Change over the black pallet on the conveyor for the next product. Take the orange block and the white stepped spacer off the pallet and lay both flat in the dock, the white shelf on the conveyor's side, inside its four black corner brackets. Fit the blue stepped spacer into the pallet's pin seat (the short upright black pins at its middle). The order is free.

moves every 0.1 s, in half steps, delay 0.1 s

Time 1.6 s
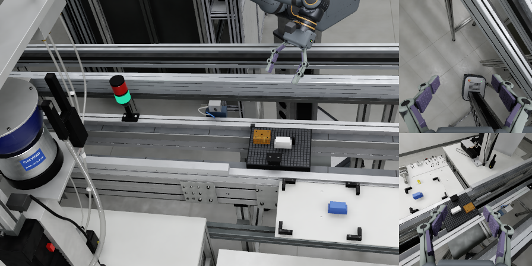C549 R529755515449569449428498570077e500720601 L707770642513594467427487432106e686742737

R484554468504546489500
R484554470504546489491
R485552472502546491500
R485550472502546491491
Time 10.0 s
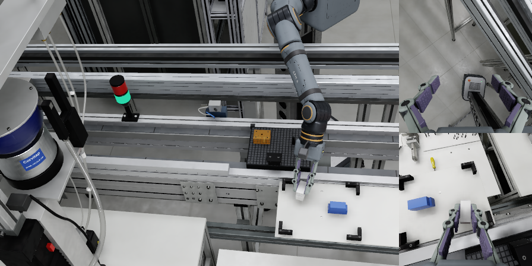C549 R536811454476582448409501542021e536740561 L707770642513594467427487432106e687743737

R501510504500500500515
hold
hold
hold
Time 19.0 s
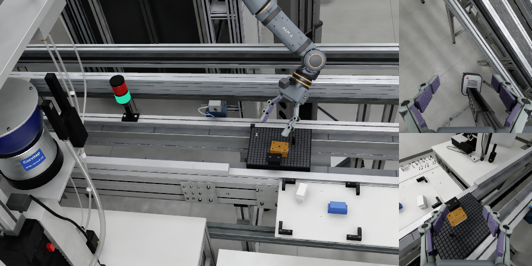C549 R522791498446564446429500571077e504705570 L707723642513594467427487432106e687695737

R508534499498474498500
hold
R500508502498492500504
hold
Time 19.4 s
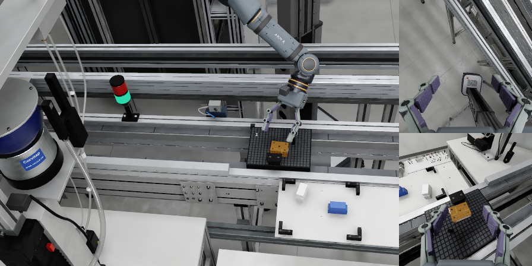C549 R523797497454564438420501560077e499711573 L706722642513594467427487432106e687695737

hold
R498498502500500500500
R498498502500500500497
hold
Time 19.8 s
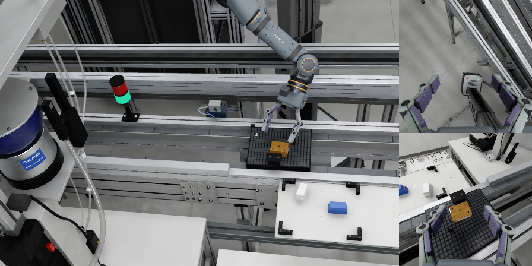C549 R523797497454564438420501560081e498712573 L707723642513594468427487432106e687695737

hold
hold
R498496502 L499498504
R498490502e504490497 L499492504e498492500
R498482502e504482497 L499484504e500484500
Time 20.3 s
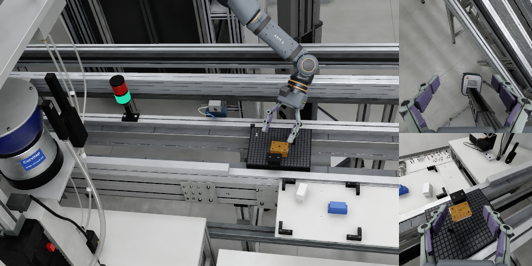C549 R523797497454564438420501560078e498711573 L707723642513594467427487432106e687695737

R499478504e504478497 L499480504e500480500
Re504484497 Le500486500
hold
hold
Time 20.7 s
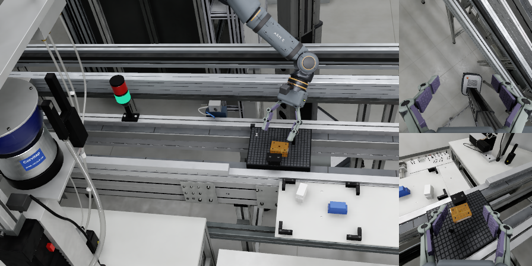C549 R523795497454564438420501560078e498709573 L707720642513594467427487432106e687693737

hold
R500500498500496500500
R501502494500492500500
R502506489500484500500
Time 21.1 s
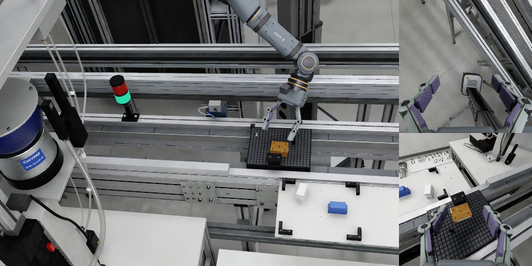C549 R524795497455564438419500559078e498709573 L707720642513594467427487432106e687693737

R503508485500480500500
R504510487500480500500
R504506489500484500500
hold
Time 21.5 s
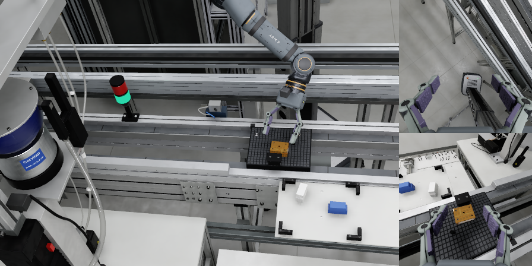C549 R524796494462564434413500550078e494715576 L706720642513594467427487432106e687693737

R502500500
hold
hold
hold
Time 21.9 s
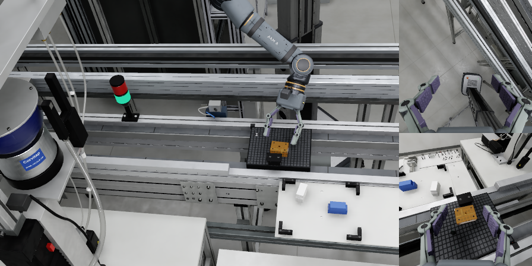C549 R525797493463564433412500548078e493716576 L707720642513594467427487432106e687693737

hold
R494510499
R493522495
R493536493
R497540494
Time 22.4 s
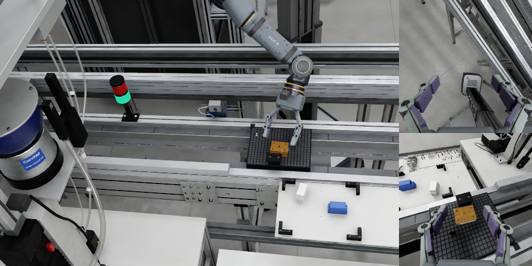C549 R524799493463564433412500548078e499710572 L706720642514594467427487432106e687693737

R500538498
R500532500
R498520502
hold
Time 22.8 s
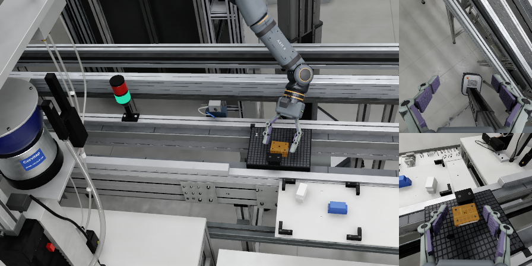C549 R524806492463564433412500548078e508706566 L707720642513594468427487432106e687693737

hold
R499498504500498500467
hold
hold
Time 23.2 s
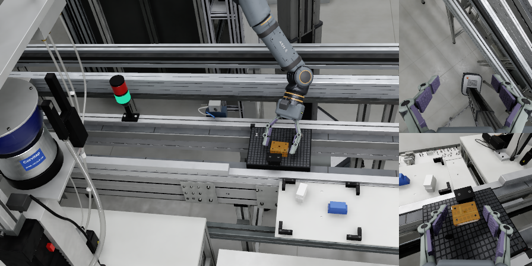C549 R524806492463564433412500548077e508706566 L707720642513594467427487432106e687693737

R498498502
hold
hold
R498496502
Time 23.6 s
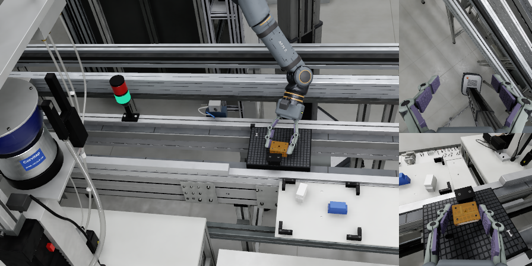C549 R524806492464564432412500547060e508706566 L707720642513594467427487432106e687693737

R498486502
R498474502
R498456502
R496444503
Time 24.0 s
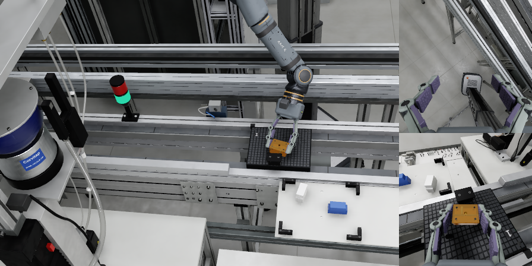C549 R524804492464564433412500547053e503708569 L707720642513594468427487432106e687693737

R496444503
R499456504
R501472504
hold
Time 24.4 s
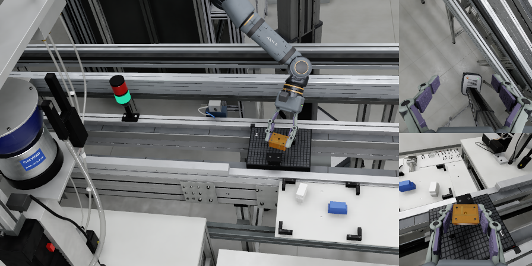C549 R523796492464565433412500548053e492719578 L706720642513594467427487432106e687693737

hold
R500496502
hold
hold
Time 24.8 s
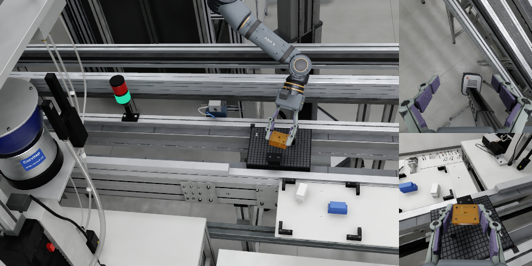C549 R524796492463564433412500548053e491721579 L707720642513594468427487432106e687693737

hold
R499490494e480586532
R510486486500496500500e484646546 L501500504e500498500
R522484476500494500500
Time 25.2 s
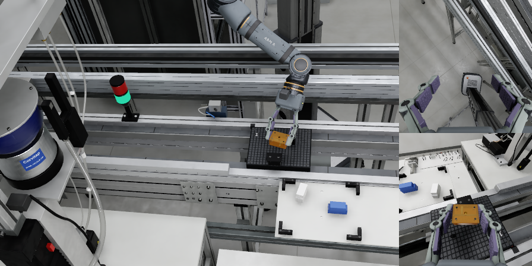C549 R524795491463564433412500548053e489730582 L707720642513594467427487432106e686692737

R540474456498488500500
R559464434498482500500
R575454413498478500500
R587448402496476501500
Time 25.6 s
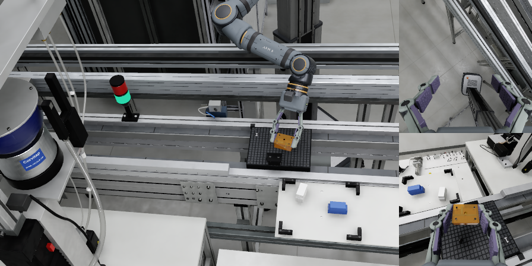C549 R530791483468565431409500542053e498757584 L706720642514594467427487432106e687693737

R591444397496474501500
R591442397496474501500
R587442400496474501500
R582444407496474501500
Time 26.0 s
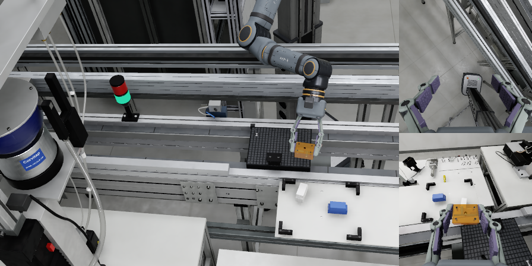C549 R543783466478565428404500530053e521767575 L707720642514594468427487432106e687693737

R567452424496478501500
R550462444498484500500
R529476468
R514486487
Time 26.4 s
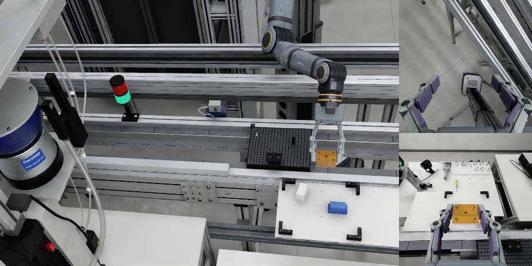C549 R554776454486565425402500519053e534764568 L707720642514594467427487432106e687693737

hold
hold
R498496502
hold
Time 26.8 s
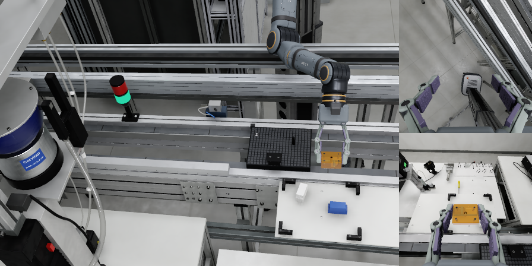C549 R555775453486565425402500518053e535764568 L707720642513594467427487432106e687693737

R498500502 L499502504
R498508502e502510500 L499510504e498506498
R498522502e502526500 L499524504e498520498
R498538502e502542500 L499540504e498536498
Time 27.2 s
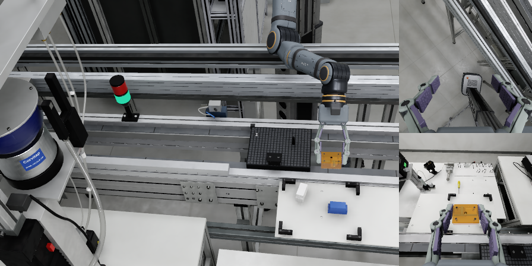C549 R555776453486565425402500518053e535765568 L707721642513594467428487432106e687695737

R498554502e502552502 L499556504e509564496
R498564502e502558502 L499566504e521586494
R500562502e502558502 L499564504e515580495
R500556502e502556500 L501560504e507566497
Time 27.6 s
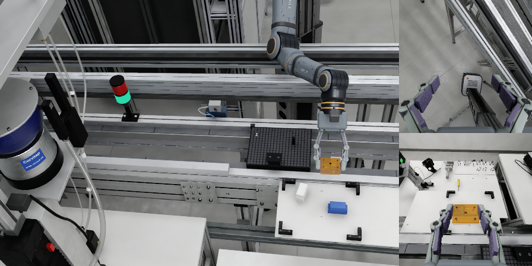C549 R555785453486565425402500518053e535774568 L707730642513594467427487432106e690707736

R501552504e502554500 L499556506e502554500
R499552504e502554500 L497554507e500554500
R497552505e502556500 L497554507e500554500
R498552502e502556500 L499554504e496548501
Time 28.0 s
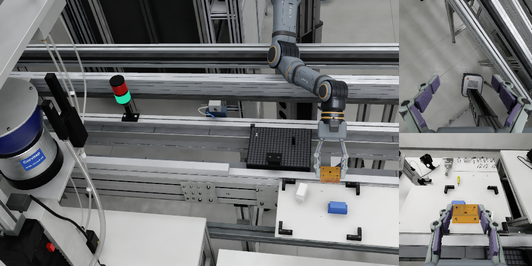C549 R555795453486565425402500518053e535783568 L707739642513594467427487432106e690717736

R498552502e502556500 L499556504e500552500
R500550502e502554500 L499554504e494546501
R498504502 L498498500e498496500
Le498496498
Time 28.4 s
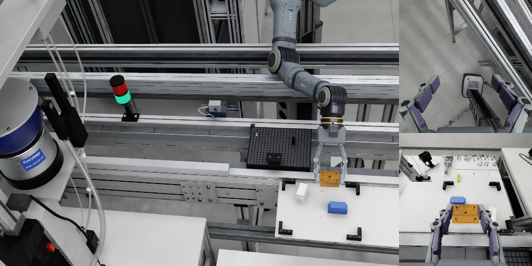C549 R555799453486564425402500518053e535787568 L707744643513594467427487432106e690720736

L496502501
hold
hold
L499498504
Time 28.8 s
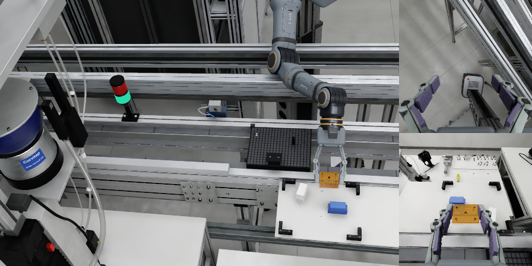C549 R555799453486565425402500518053e535787568 L707744642513594467427487432106e690720736

R498488502e504492499 L499490504e498488500
R498474502e504476499 L499474504e498472500
R498456502e504458499 L499458504e500456500
R498446502e504448499 L499450504e500448500
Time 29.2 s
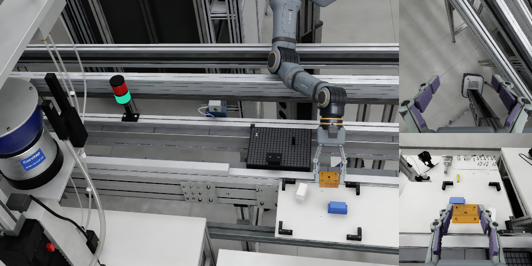C549 R555797453486565425402500518053e535784568 L707742642513594467427487432106e690717736

R499450504e504452499 L499454504e502452498
R498466502 L499468504e500466498
Le500482500
hold
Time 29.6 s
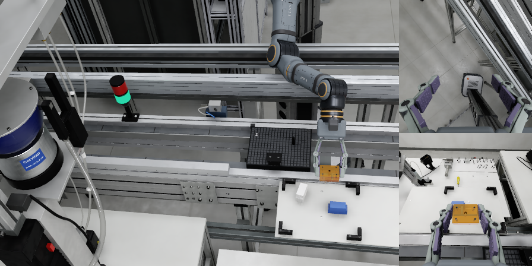C549 R555790453486565425402500518053e535778568 L707735642514594467427487432106e690711736

hold
hold
hold
R485504497
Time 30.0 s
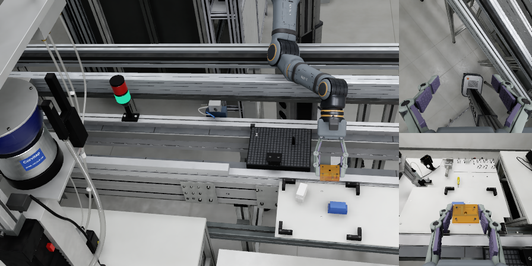C549 R555790452486565425402500518053e535777568 L707735642513594467427487432106e690711736

R469514488500502500500
R446530472
R425542457498504500500
R409552448
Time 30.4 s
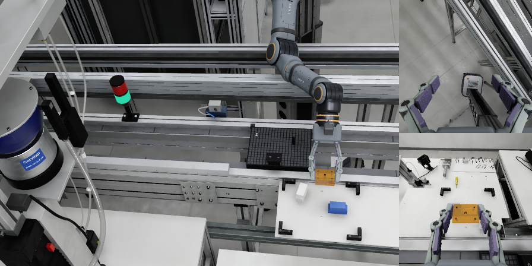C549 R548794448486565425402500519053e534775567 L707735642513594467427487432106e690711736

R402558445498504500500
R404560447
R416562455498504500500
R446560474
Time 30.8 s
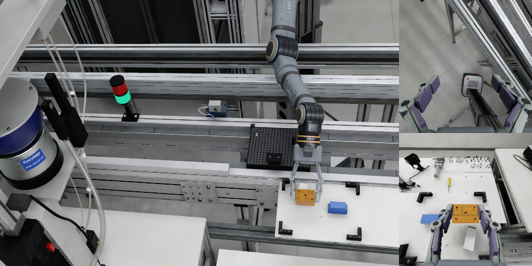C549 R533804439484565425402500521053e535769563 L707735642514594467427487432106e690711736

R472556491
R492546501
R499534504
R501518504
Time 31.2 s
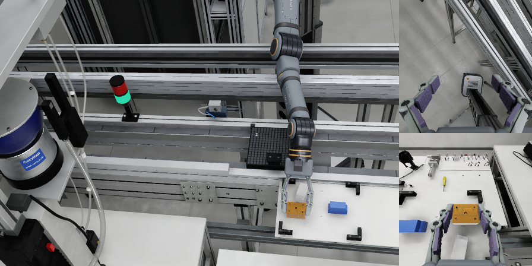C549 R529813437483564425402500522053e538765561 L707735642513594467427487432106e690711736

R501508504500500500515
hold
hold
hold
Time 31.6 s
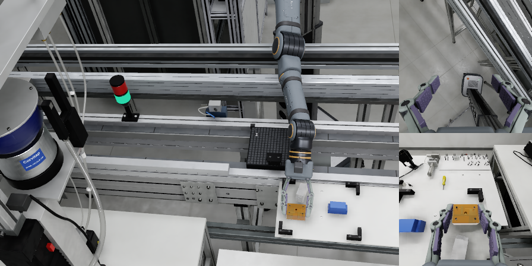C549 R530814437483564425402500521060e539765560 L707735642513594467427487432106e690711736

hold
hold
L499500506
hold
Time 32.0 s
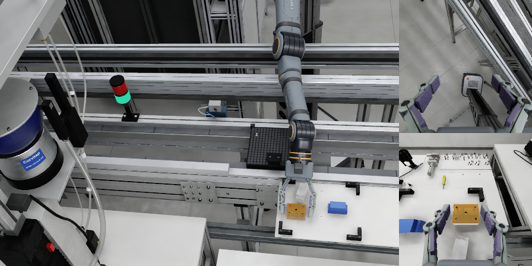C549 R530814437483564425402500521068e539765560 L707735642513594468427487432106e690711736

hold
hold
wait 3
R499496506
hold
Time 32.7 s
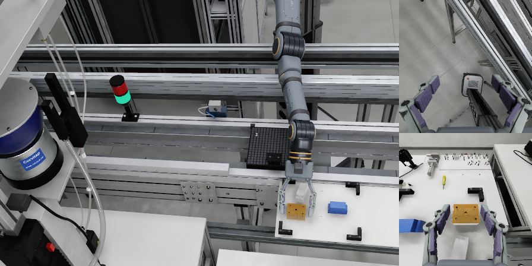C549 R530814437483564425402500521068e539765560 L707735642513594468427487432106e690711736

L499500504
hold
hold
R501480506
R504462509500500500504
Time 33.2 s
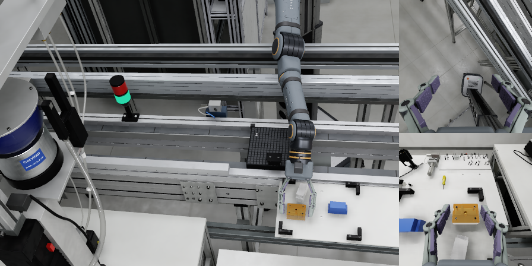C549 R530814437483564425402500521068e538765561 L707735642513594467427487432106e690711736

R523442512498498500500
R548436515496498499500
R582446513492496500500
R608464512490496502500
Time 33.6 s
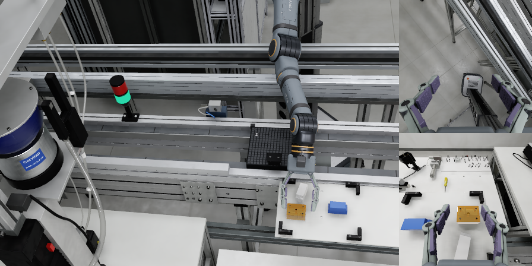C549 R534806439484563424402500521072e536770563 L707735642513594468427487432106e690711736

R622484510490494502500
R620498510490496502500
R597502508492496501500
R571504509494498501505
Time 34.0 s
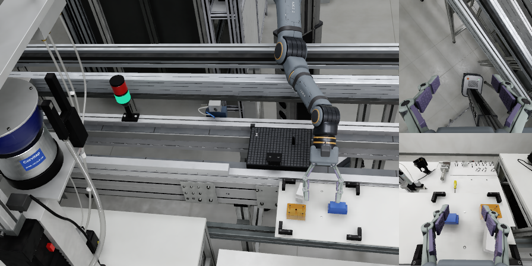C549 R553804440485559421402500518072e545774565 L707735642513594468427487432106e690711736

R538500507
R517500505
R503498504498498498497
hold
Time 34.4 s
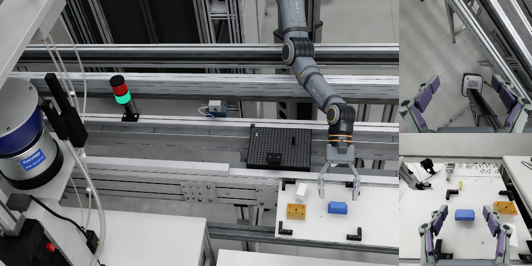C549 R560804440485557419402500518077e547775565 L707735642513594467427487432106e690711736

hold
R498498502500500500500
hold
hold
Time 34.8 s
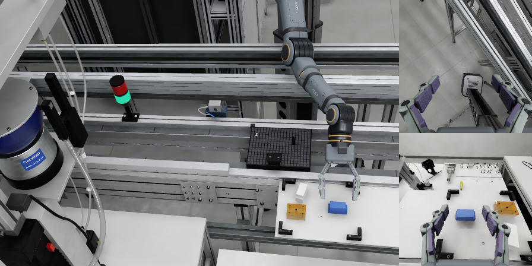C549 R560804440486557419401500517074e547775565 L707735642513594467427487432106e690711736

hold
R498512498
R499528494500502500500
R499542492
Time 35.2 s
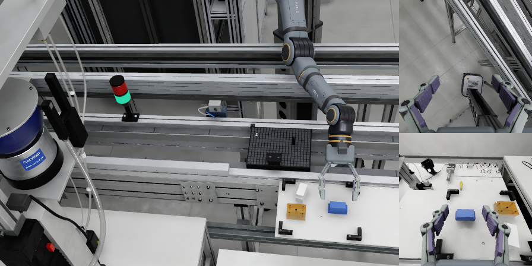C549 R559806440486557419402500517074e548774565 L707735642513594467427487432106e690711736

R499544494
R497542496
R498534500
R498522502
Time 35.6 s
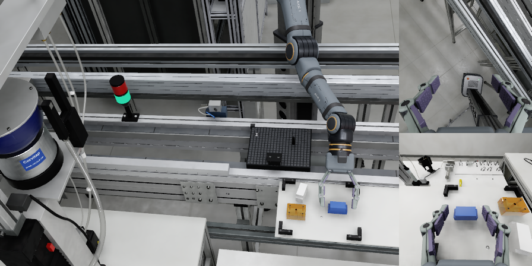C549 R559813438485557419402500518074e551772564 L707735642513594468427487432106e690711736

hold
hold
R499498504500500500471
hold
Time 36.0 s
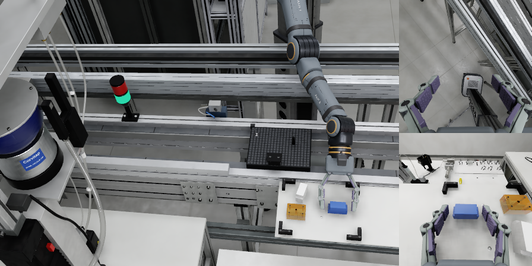C549 R560815438485557419402500518074e551772564 L707735642513594467427487432106e690711736

hold
hold
hold
hold
